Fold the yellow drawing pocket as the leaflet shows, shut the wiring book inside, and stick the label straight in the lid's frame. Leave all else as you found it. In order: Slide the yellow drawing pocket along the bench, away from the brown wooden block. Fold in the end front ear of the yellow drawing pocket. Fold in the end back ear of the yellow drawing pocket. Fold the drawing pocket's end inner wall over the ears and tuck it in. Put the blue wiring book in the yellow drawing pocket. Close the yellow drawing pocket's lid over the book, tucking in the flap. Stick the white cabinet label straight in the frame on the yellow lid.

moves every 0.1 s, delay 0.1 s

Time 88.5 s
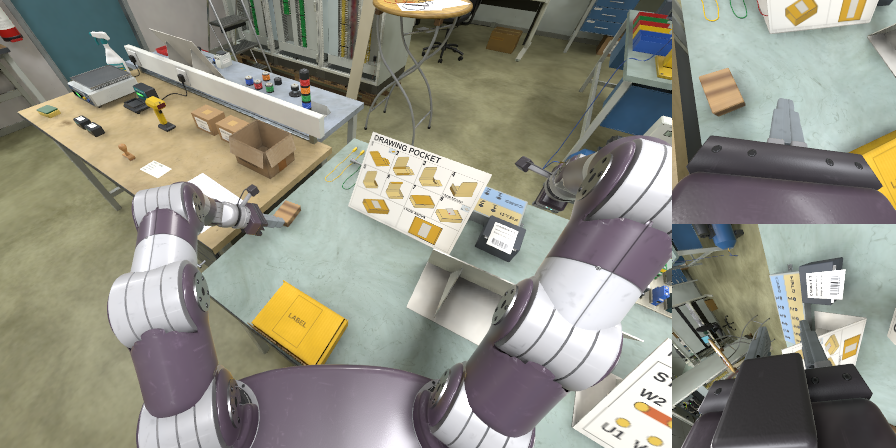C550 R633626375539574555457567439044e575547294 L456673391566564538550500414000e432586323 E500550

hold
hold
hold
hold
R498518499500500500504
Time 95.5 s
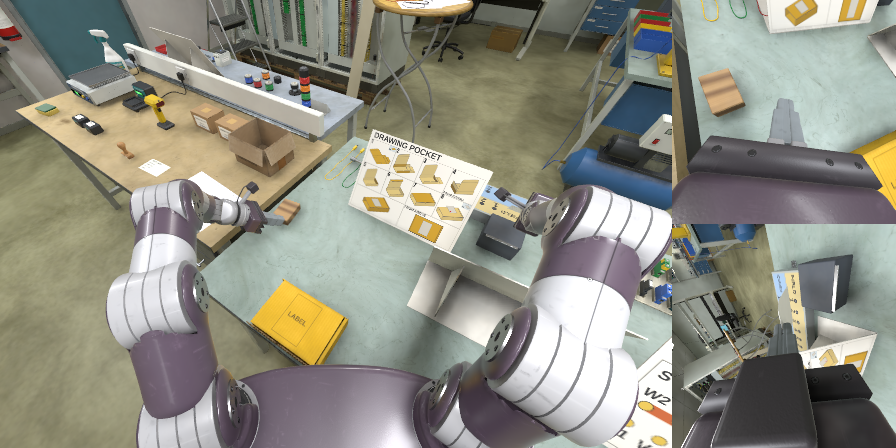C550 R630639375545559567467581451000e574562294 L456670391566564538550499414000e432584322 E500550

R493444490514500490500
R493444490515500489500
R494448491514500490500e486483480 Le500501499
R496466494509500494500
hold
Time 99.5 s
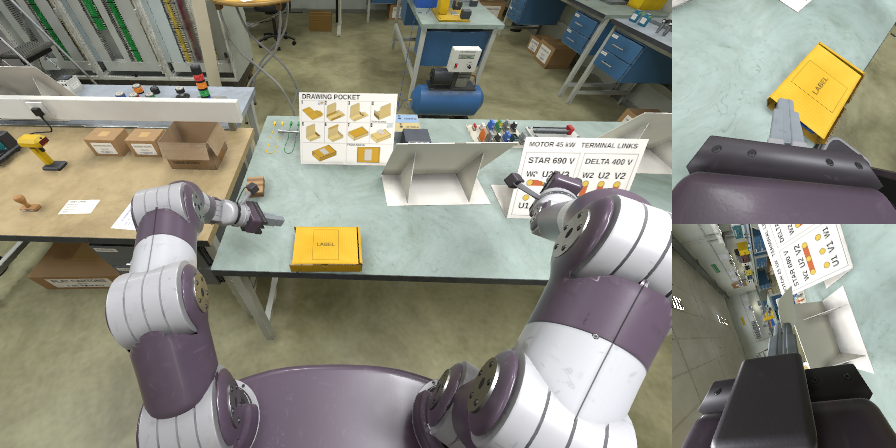C550 R627611371553531579483595474000e564552280 L456671391566564538550500414000e432585322 E500550

R475509500502497500500
R450518500503494499500
R438522499504492498500
R438523499504492498500
R438524499504492499500
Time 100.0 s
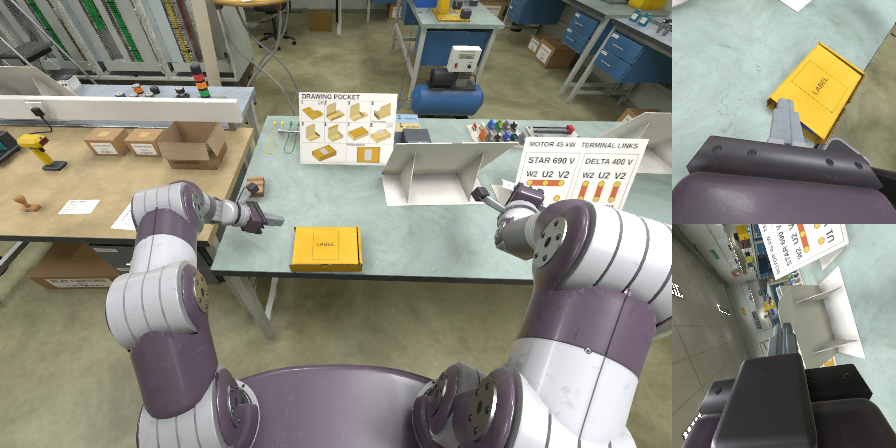C550 R608618371547527584486596477000e560553279 L456671391566564538550500414000e432585322 E500550

R439524500504492499500
R439524500504491499500
R439524500504491499500
R439524500504492499500
R439524499505492499500
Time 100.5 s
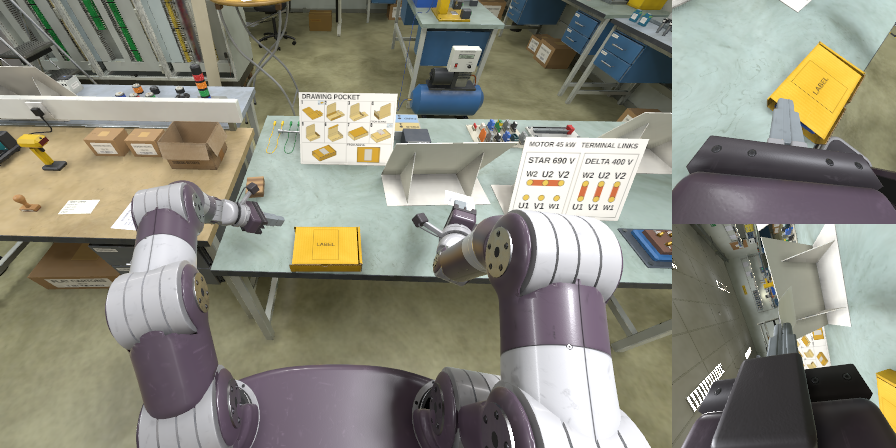C550 R576631371536520591491598482000e552559284 L456671391566564538550500414000e432585322 E500550

R439523499505491499500
R438523498504491499500
R438523498504491499500
R439524498504491499500
R438525499504491499500
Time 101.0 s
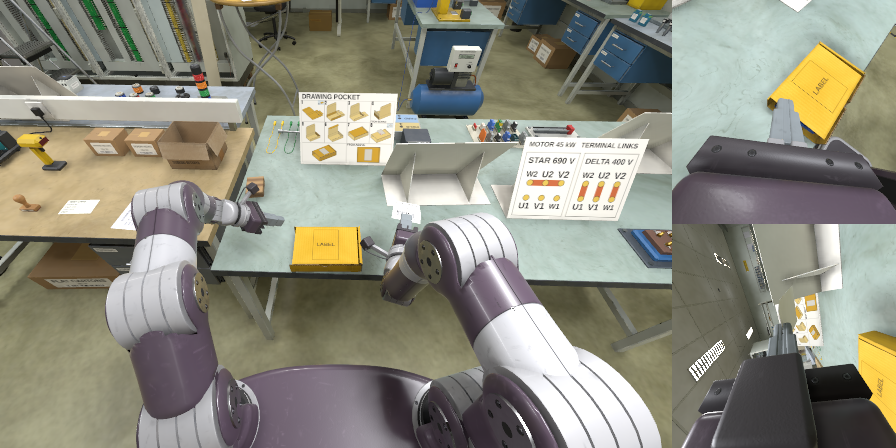C550 R544643371523512597495599489000e538570292 L456671391566564538550500414000e432585322 E500550

R438525499504491499500
R437524499504491499500
R438523498504491499500
R438523498504492499500
R441524499504492499500
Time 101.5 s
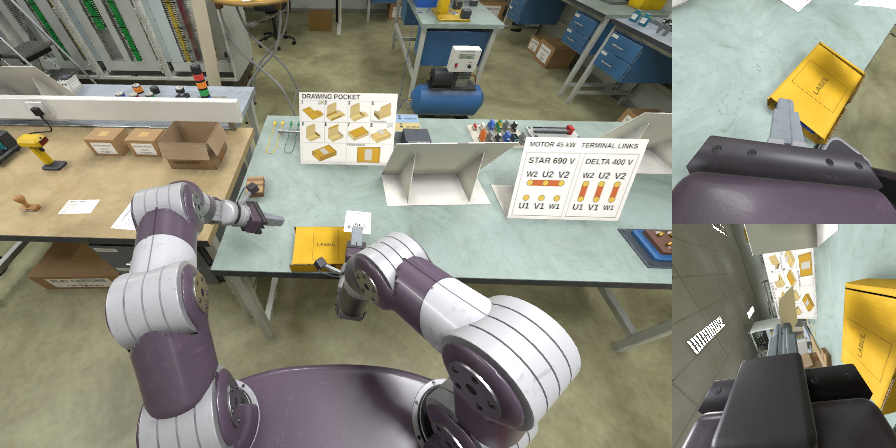C550 R512656371510504599498600496000e520586296 L457671391566564538550500414000e432585322 E500550

R449527500503492499500
R461531502502494499500
R478533504501496500500
R492533505e478526525 Le500501500
R499521503
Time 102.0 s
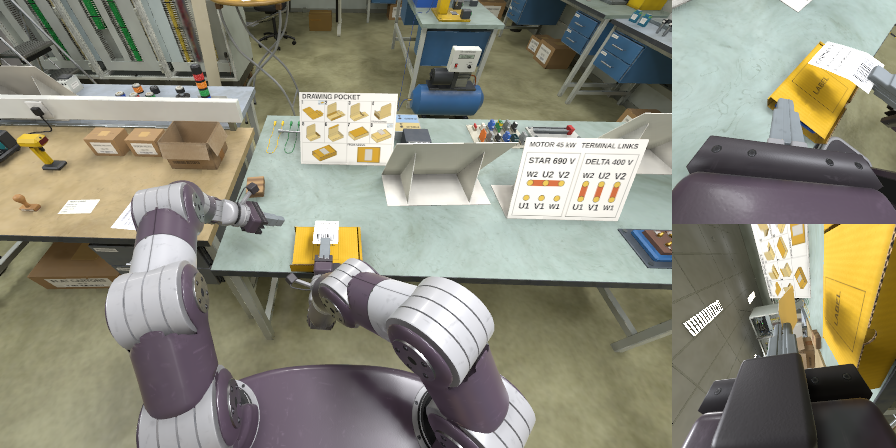C550 R492672373501499600500600501000e507606297 L457671391566564538550500414000e433585322 E500550

hold
R501500499
hold
hold
hold
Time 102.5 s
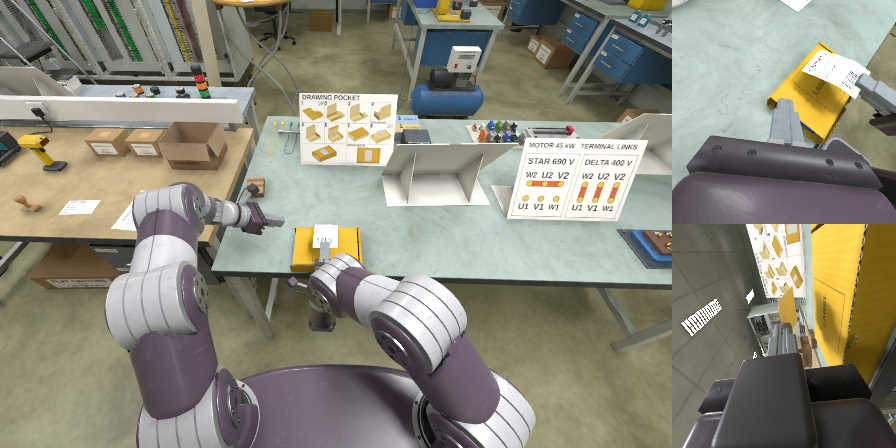C550 R491676374500500600500600500000e502610303 L457672391566564538550500414000e432586322 E500550

R501500500
R501500500
R501499500
hold
hold
hold
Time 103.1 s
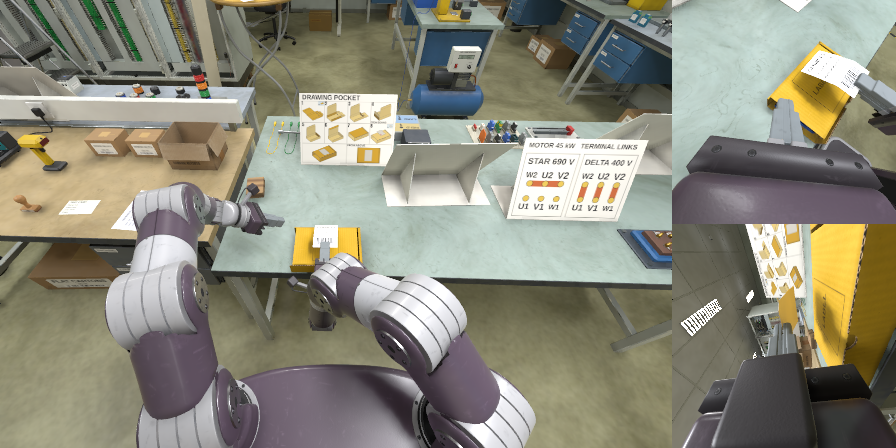C550 R492677374500500600500600500000e503610303 L457672391566564538550500414000e432586322 E500550

R501509500 L517503501
R501518501 L532508502
R502523501 L540511503
R502522501500499500500 L540511504
R501517500 L539510504
R501510499 L536509503
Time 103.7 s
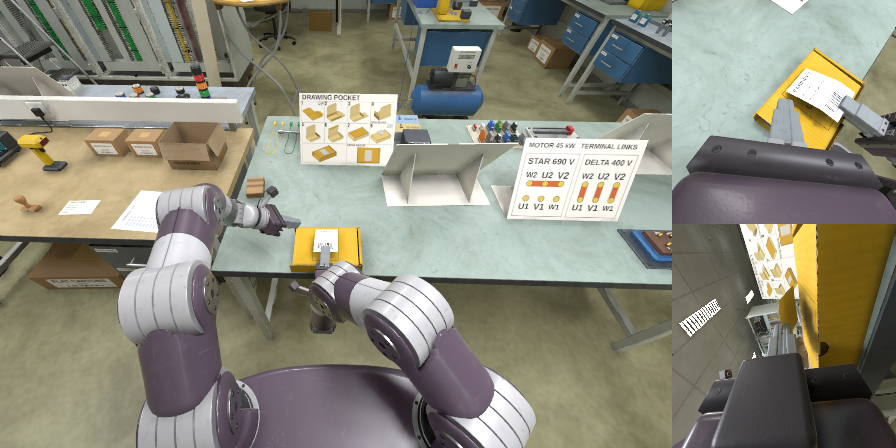C550 R492685375500500600500600500000e503619304 L471676393566564538550499414000e441588324 E500550

R501504499 L523506501
R501501499
hold
L500498499
hold
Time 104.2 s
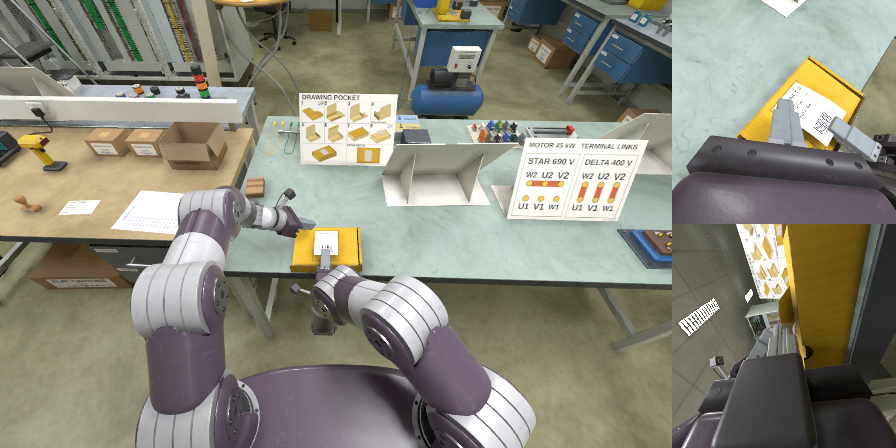C550 R492688375500500600500600500000e503622304 L481679394566564538550499414000e446591325 E500550

hold
L502499500
hold
L502498499
hold
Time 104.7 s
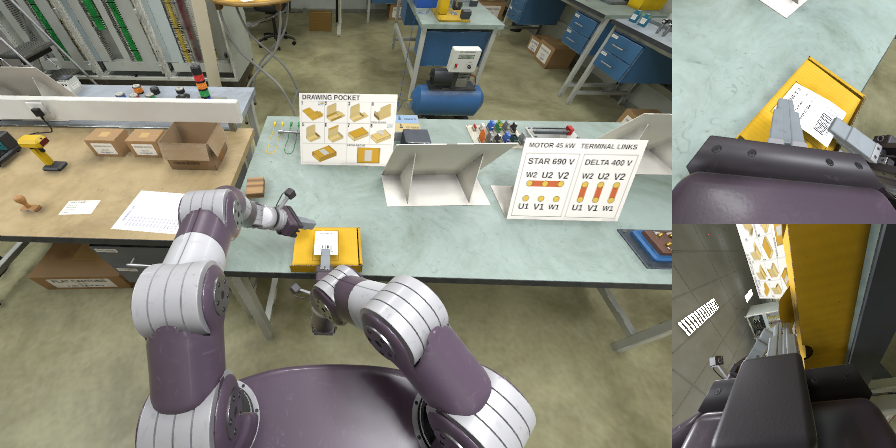C550 R492688375499500600500600500000e503622304 L481679394566564538550500414000e446591326 E500550

L501499499
hold
L506505499
L517514499
L524521499
L524523499501501501500
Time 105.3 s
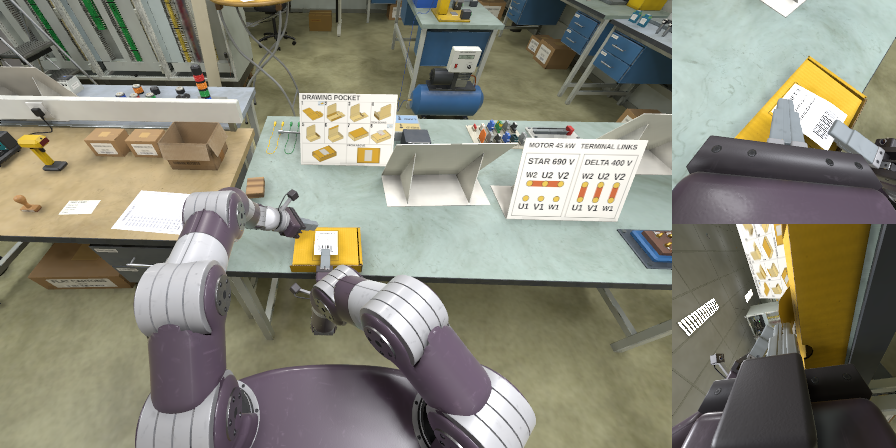C550 R492688375499500600500600500000e503622304 L484682395566564538550499414000e448593326 E500550

L517520499
L508516499
L502510498
hold
R500498499500500500514
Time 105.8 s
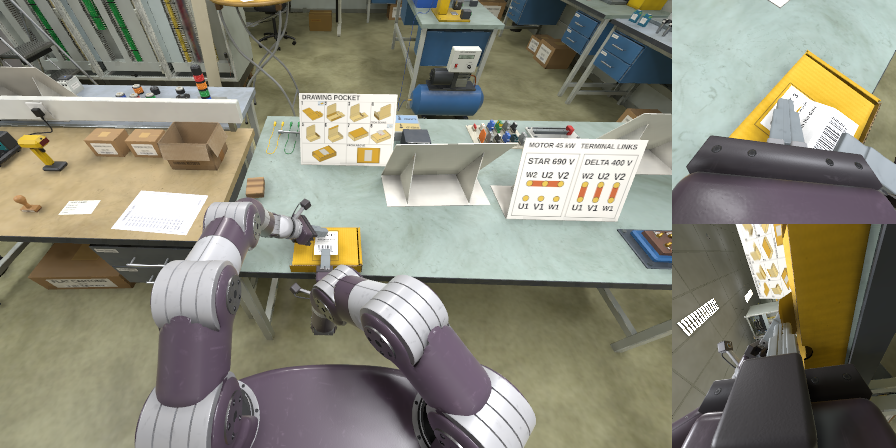C550 R492689375500500600500600500000e503622304 L491691395567564538550501413000e452601328 E500550

R500497499500500500512
R500497499
hold
R503498493
R507498480500499500500
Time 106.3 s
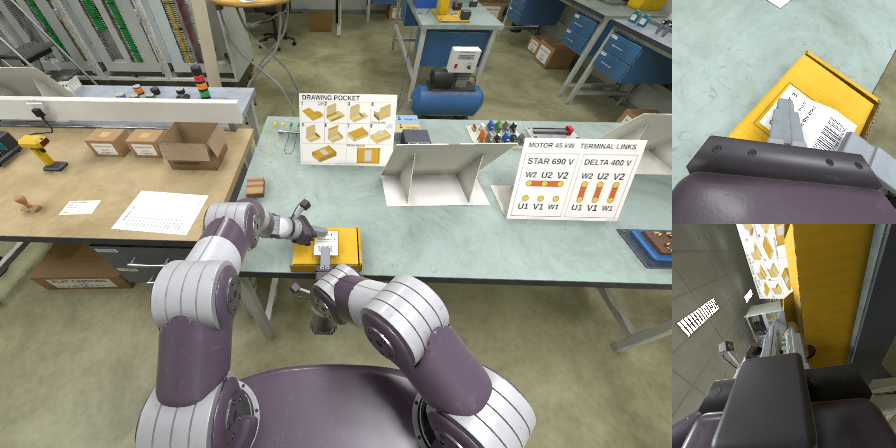C550 R491688375500500600500600500012e503621305 L491691395567564539550501413000e452601328 E500550

R518494479499494499507 L500502497
R530488491496485498500 L501497495
R540485502494479498512 L501495489
R545483505493476498500 L502496481
R546482504494475498507 L502502480
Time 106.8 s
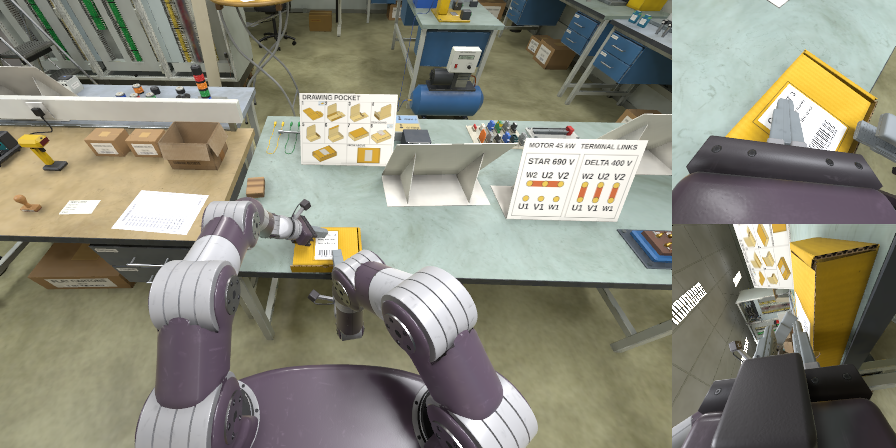C550 R503684370481506598503600494026e516612309 L491690393566564538550500413000e453599327 E500550

R546481502494474498500 L501507487
R546482502494474498507 L500509495
R546482503494474498500
R537487502495479497500 L500503497
R520493502 L500497496
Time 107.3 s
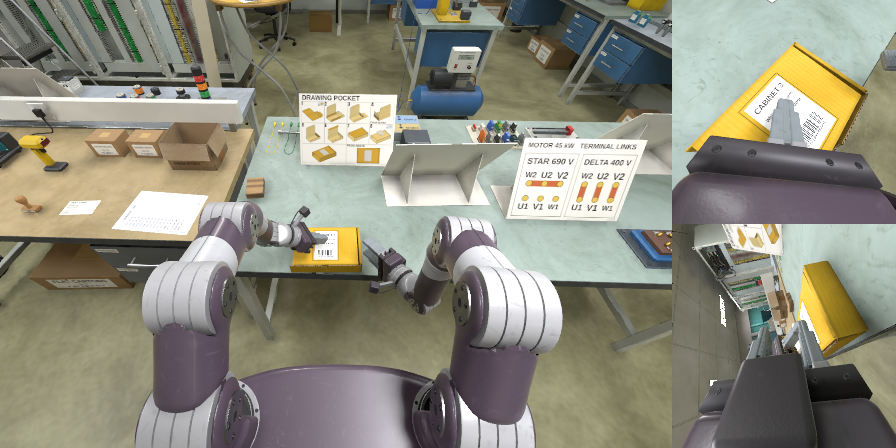C550 R525675372441517579510598486040e558597317 L490691389567564539550501413000e452598326 E500550

R505498501 L499495490
L498495481
L499501478
L500508486
L501510495
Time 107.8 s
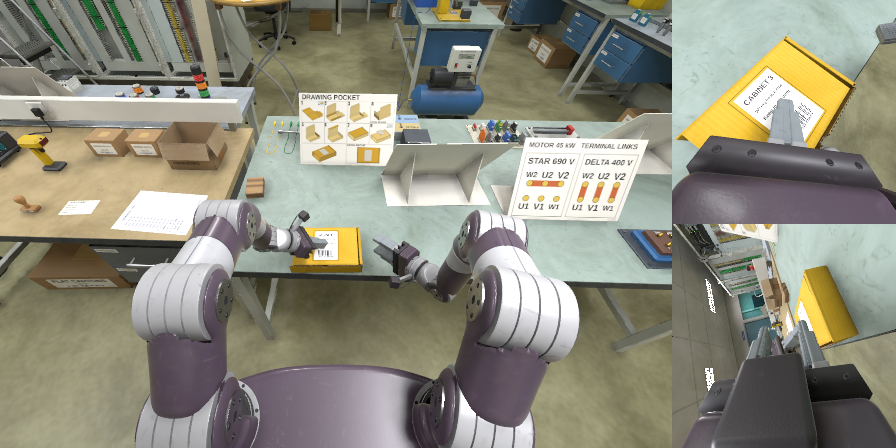C550 R530673372435520573514598485040e565594316 L490690382566564539550501413000e452594322 E500550

R500500500499500500500
L500503498
L500497496
R500499500 L500494490
L500495480
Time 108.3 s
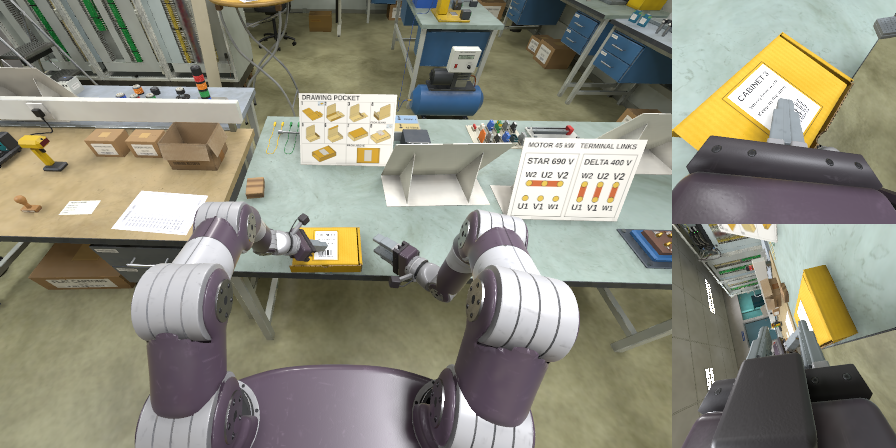C550 R530673372435521573514598484040e565594316 L490691380566564538550501413000e452594322 E500550

L499501477
L499509485
L500511495
hold
L500504499
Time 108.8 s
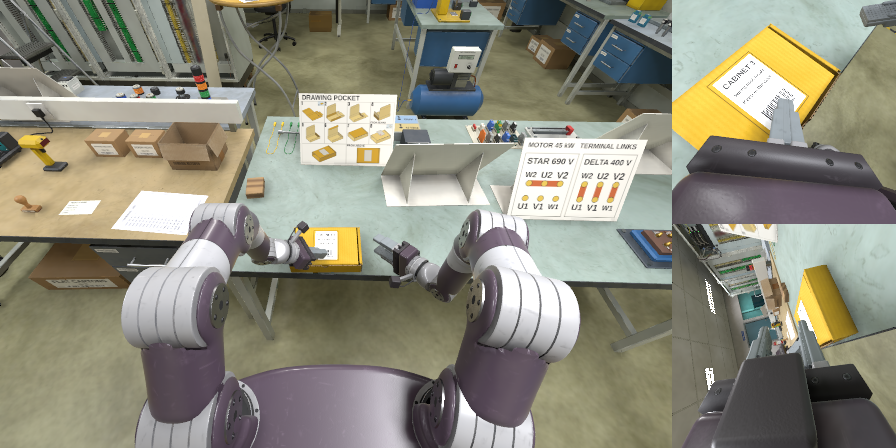C550 R531673373435521573514598484040e565594316 L490691374567564539550501413000e452593320 E500550

L500497501
L500492512
L500490531
L500494544
L500500549
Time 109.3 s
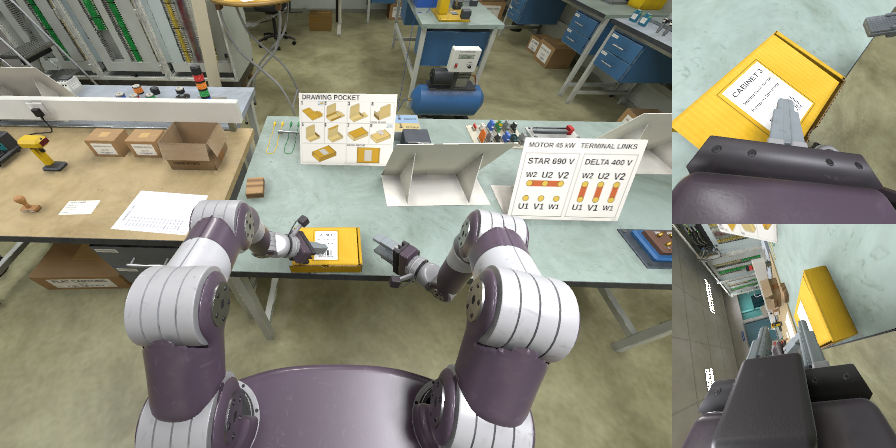C550 R530673372435521573514598484040e565594316 L490689380566564538550500413000e452593322 E500550

L500506539
L499509520
L499507505
L499507498500499500500
L499501495499499500514
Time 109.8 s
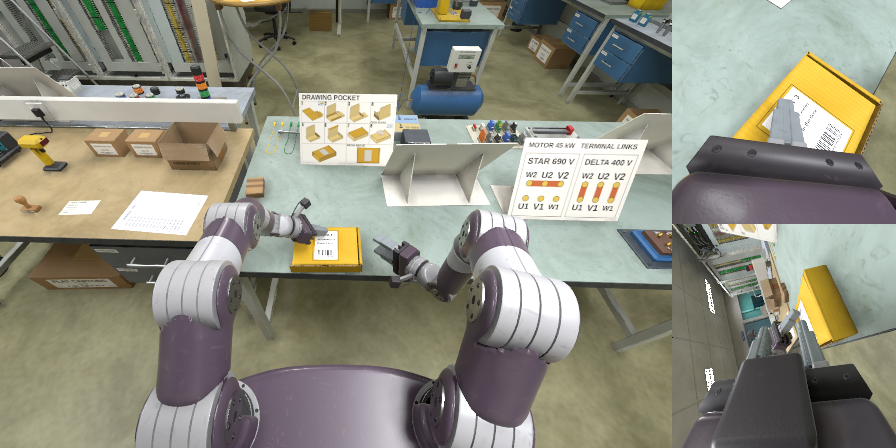C550 R530673372435521573514598484040e565594316 L490691396567564538549501413000e452601328 E500550

L496491491499499501506
L489480485500500501507
L478472477
L470471470500500500513
L468473469
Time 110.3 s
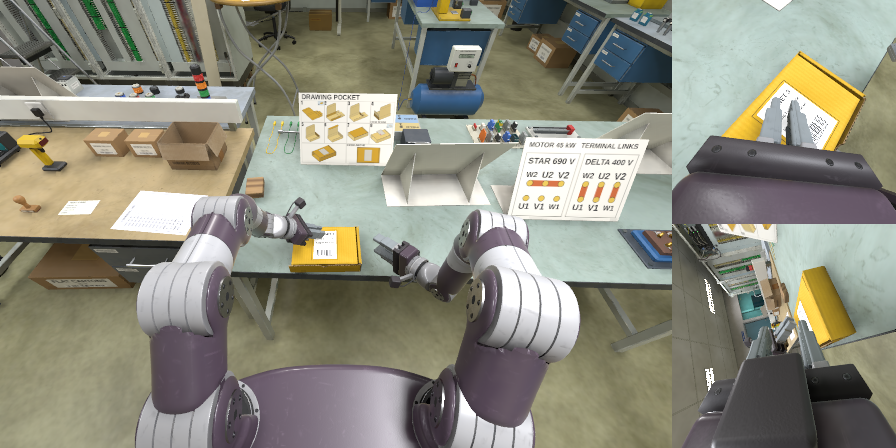C550 R530673372435521573514598484040e565594315 L486684390566564539550501414013e449592324 E500550

L468474470499501500511
L469475471
L470475471499501500511
L469474470
L475479475
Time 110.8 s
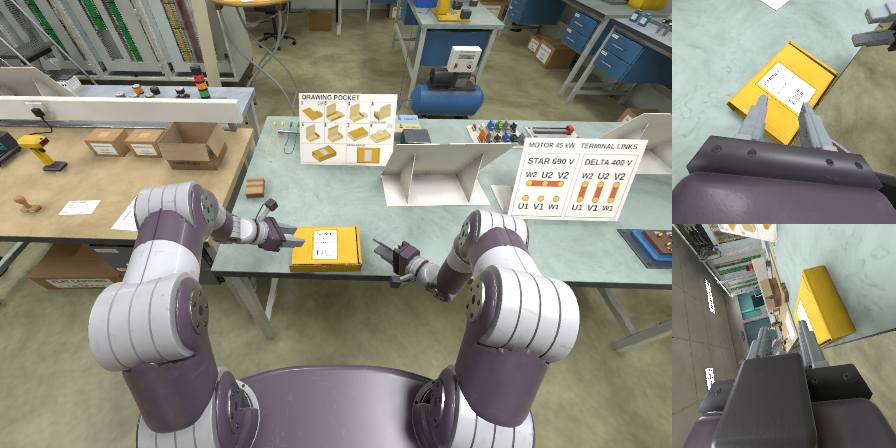C550 R531673372435521573514598484040e565594316 L469671375566564539550501414045e439576314 E500550

L488489487
L497497496
hold
hold
hold
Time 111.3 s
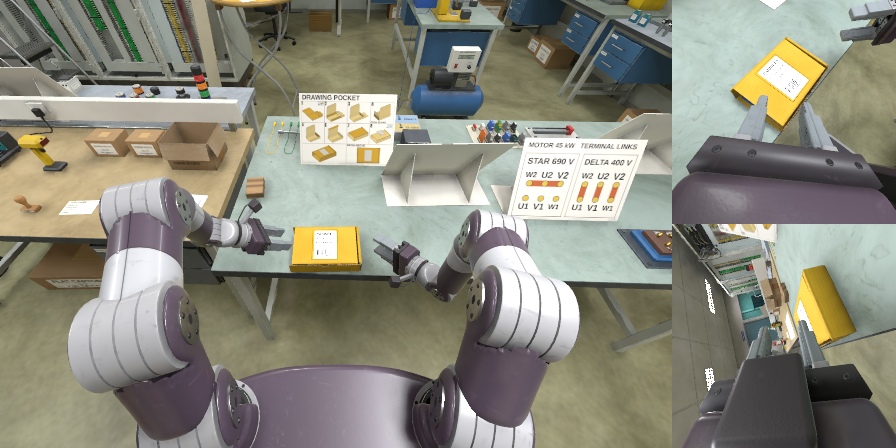C550 R531673372435521573514598484040e565594316 L463665369566565538550500413045e436571309 E500550

hold
R499499497 L499499497
hold
hold
hold
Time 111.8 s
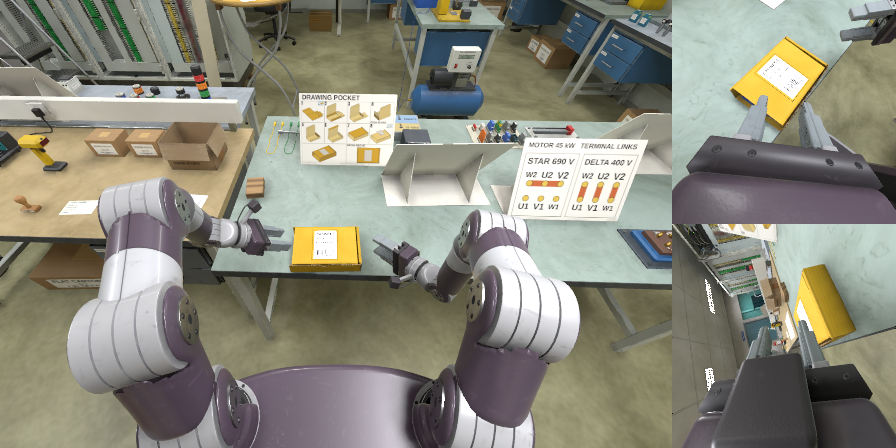C550 R530673372435521573514598484040e565594316 L463665369566565538550500413045e436571309 E500550

hold
hold
hold
hold
hold
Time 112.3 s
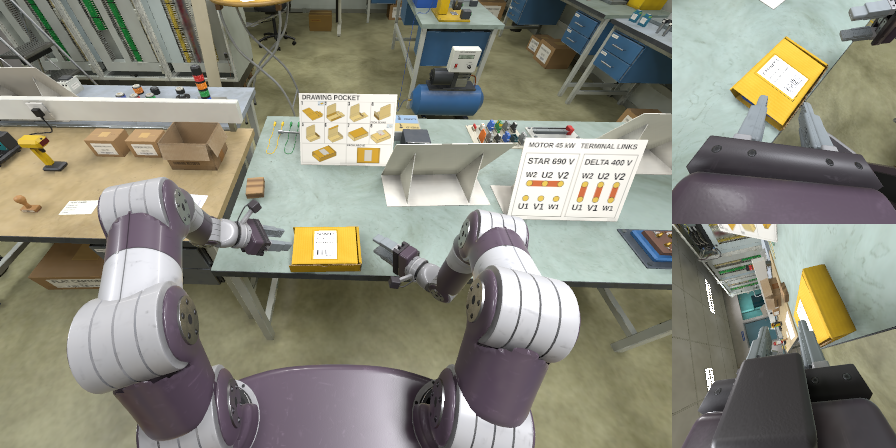C550 R530673372435521573514598484040e565594316 L463665369566565538550500413045e436571309 E500550

hold
hold
hold
hold
hold
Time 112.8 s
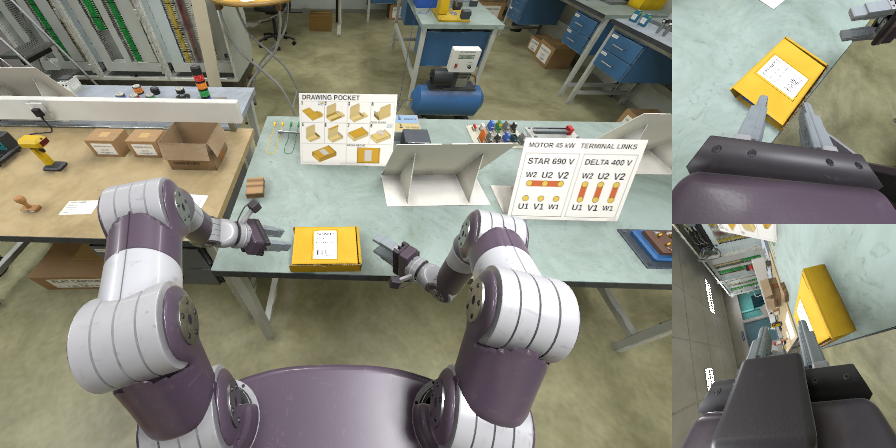C550 R530673372435521573514598484040e565594316 L463665369566565538550500413045e436571309 E500550

done
